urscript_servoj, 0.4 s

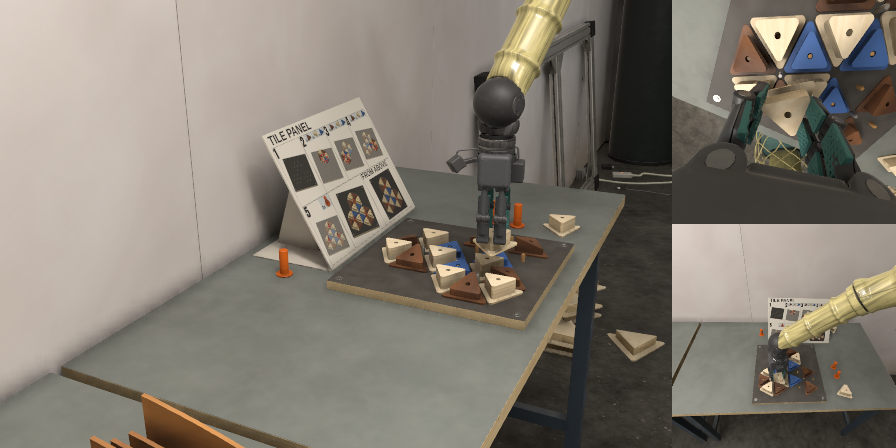R joints 136 8 24 104 -33 -41 61, 725 -73 124, 0 1 -100, -37 -93 -1, 47. Torso joints 663. Base. Camera 1097 1192 625, -6 -93 -35, -100 8 -3
servoj([2.3717, 0.1309, 0.4146, 1.8208, -0.5820, -0.7084, 1.0670])
rq_move(148)
set_torso([0.663])
set_base([0.000, 0.000, 0.0000])

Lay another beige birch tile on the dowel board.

servoj([2.4560, 0.1603, 0.2993, 2.0059, -0.5731, -0.5842, 1.1654])
rq_move(177)
set_base([0.000, 0.000, -0.0003])
